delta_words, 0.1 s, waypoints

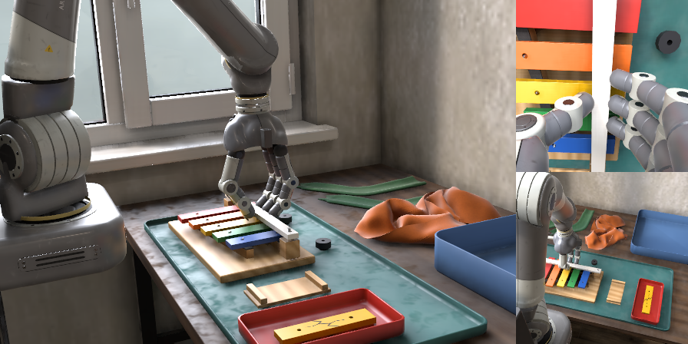R -18 364 1153, 1 100 0, 92 0 38, 15, tips 0 -21 176, 30 16 178, 0 17 177, -30 17 177. Camera 1197, -1 25 97, 100 5 0

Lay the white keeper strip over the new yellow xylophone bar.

R down 3 tipaway 1 tipleft 1 close 14t500519492i500489496m500492497r500488495
